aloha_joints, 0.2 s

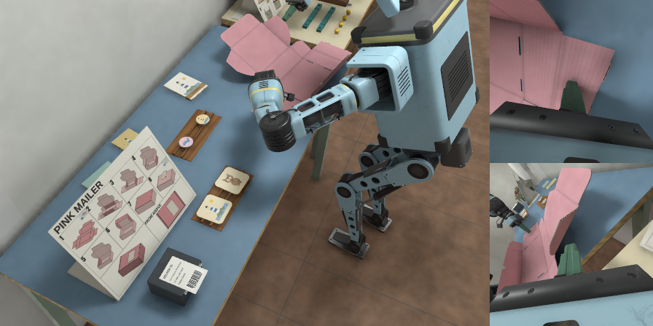R joints 107 37 -100 50 -18 66 -72, 653 -204 906, 9 89 -45, 88 -28 -38, 0. L joints 91 65 -84 118 -96 66 -128, 413 244 815, 0 -32 -95, -1 95 -32, 0. Torso joints 408. Base. Camera -253 1346 2041, 38 -52 -77, -81 -59 0
[1.590, 1.130, -1.462, 2.068, -1.669, 1.144, -2.242, 0.00, 1.862, 0.640, -1.741, 0.872, -0.319, 1.146, -1.263, 0.00, 0.408, 0.000, 0.000, 0.000]

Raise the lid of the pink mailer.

[1.575, 1.119, -1.473, 2.052, -1.684, 1.129, -2.245, 0.00, 1.841, 0.591, -1.718, 0.760, -0.316, 1.234, -1.344, 0.00, 0.408, 0.000, 0.000, 0.000]
